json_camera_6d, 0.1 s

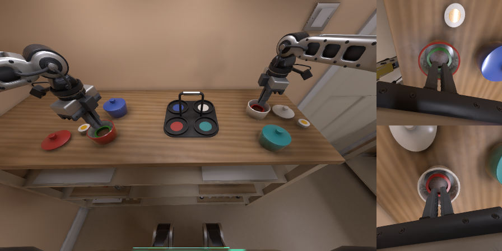R 310 -101 530, 0 66 75, -12 74 -66, 7. L -322 -6 441, 0 66 75, 19 -73 65, 8. Base. Head 0 48. Camera 1276, 0 -67 -74
{"right": {"position": [0.310, -0.101, 0.530], "rotation": [0.993, 0.088, -0.078, -0.118, 0.745, -0.657], "gripper": 0.007}, "left": {"position": [-0.322, -0.006, 0.441], "rotation": [-0.982, -0.145, 0.124, 0.191, -0.733, 0.653], "gripper": 0.008}, "base": [0.000, 0.000, 0.000], "head": [-0.002, 0.840]}

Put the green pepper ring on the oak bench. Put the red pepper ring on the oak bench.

{"right": {"position": [0.310, -0.086, 0.550], "rotation": [0.993, 0.087, -0.077, -0.117, 0.744, -0.658], "gripper": 0.009}, "left": {"position": [-0.322, 0.011, 0.459], "rotation": [-0.981, -0.146, 0.125, 0.192, -0.731, 0.655], "gripper": 0.009}, "base": [0.000, 0.000, 0.000], "head": [-0.003, 0.839]}
